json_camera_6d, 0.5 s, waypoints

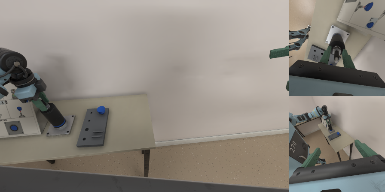R 308 -63 295, -86 7 50, 31 -71 63, 110. L -422 35 567, 1 70 71, -31 -68 67, 36. Base. Head 4 46. Camera 602, 0 -70 -72
{"right": {"position": [0.308, -0.063, 0.295], "rotation": [-0.400, -0.703, -0.588, 0.311, -0.708, 0.634], "gripper": 0.110}, "left": {"position": [-0.422, 0.035, 0.567], "rotation": [-0.952, 0.227, -0.208, -0.307, -0.677, 0.668], "gripper": 0.036}, "base": [0.000, 0.000, 0.000], "head": [0.070, 0.802]}

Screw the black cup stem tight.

{"right": {"position": [0.308, -0.063, 0.294], "rotation": [-0.396, -0.707, -0.586, 0.315, -0.704, 0.636], "gripper": 0.110}, "left": {"position": [-0.422, 0.036, 0.568], "rotation": [-0.947, 0.234, -0.219, -0.320, -0.676, 0.664], "gripper": 0.000}, "base": [0.000, 0.000, 0.000], "head": [0.070, 0.802]}
